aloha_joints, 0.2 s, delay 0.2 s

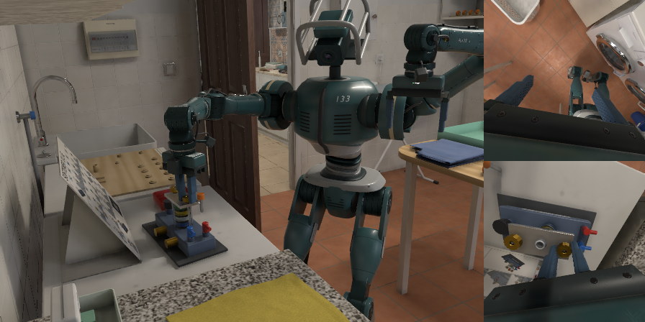R joints 100 15 -97 40 -80 94 -151, 629 -176 994, 0 0 -100, 7 100 0, 25. L joints -1 126 29 114 134 -96 36, 319 313 1157, 0 0 -100, 0 -100 0, 110. Torso joints 355. Base. Camera 1408 499 1411, -80 -52 -30, -53 85 -5
[-0.013, 2.194, 0.500, 1.985, 2.332, -1.681, 0.628, 1.00, 1.738, 0.254, -1.698, 0.706, -1.400, 1.640, -2.628, 0.23, 0.355, 0.000, 0.000, 0.000]

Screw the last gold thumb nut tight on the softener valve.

[-0.014, 2.194, 0.499, 1.985, 2.332, -1.681, 0.627, 1.00, 1.738, 0.247, -1.701, 0.694, -1.398, 1.640, -2.507, 0.15, 0.355, 0.000, 0.000, 0.000]
